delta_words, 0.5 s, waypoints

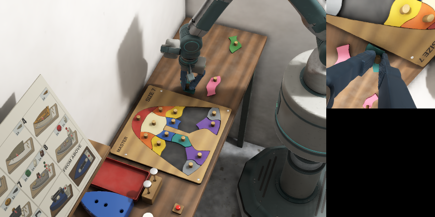R 27 1283 1141, -7 100 6, -97 -8 22, 13. Camera 1336, -4 78 63, 100 5 0

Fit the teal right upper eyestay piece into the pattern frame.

R left 8 near 111 tipaway 1 ccw 32 tipleft 1 close 3
